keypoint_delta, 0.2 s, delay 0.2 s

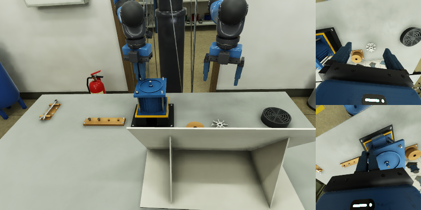R -88 360 631, 0 100 0, 96 0 -28, 9. L 202 356 573, 0 100 0, 92 0 -38, 94. Camera 525, -4 63 78, 100 6 0

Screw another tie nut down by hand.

R502500499509501507492501494 L500500500
